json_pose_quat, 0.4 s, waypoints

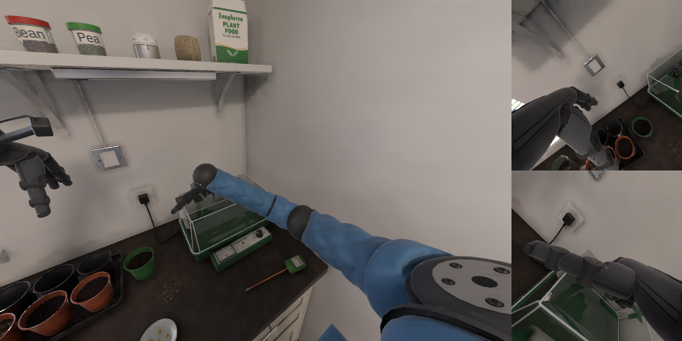R 652 -189 231, 12 -17 -98, 99 2 11, 41, tips 122 11 54, 28 94 125, 6 44 75, -13 41 67. L 582 134 441, 0 0 -100, -100 0 0, 96, tips 17 13 122, 29 -106 123, 6 -107 125, -18 -107 121. Camera 99 -52 654, 73 -50 -47, -57 -82 0
{"right": {"position": [0.652, -0.189, 0.231], "rotation": [0.101, 0.699, 0.708, -0.020], "gripper": 0.041, "thumb": [0.122, 0.011, 0.054], "index": [0.028, 0.094, 0.125], "middle": [0.006, 0.044, 0.075], "ring": [-0.013, 0.041, 0.067]}, "left": {"position": [0.582, 0.134, 0.441], "rotation": [0.000, 0.707, -0.707, -0.001], "gripper": 0.096, "thumb": [0.017, 0.013, 0.122], "index": [0.029, -0.106, 0.123], "middle": [0.006, -0.107, 0.125], "ring": [-0.018, -0.107, 0.121]}}

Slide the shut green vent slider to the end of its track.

{"right": {"position": [0.658, -0.189, 0.231], "rotation": [0.102, 0.699, 0.708, -0.020], "index": [0.028, 0.094, 0.124]}}
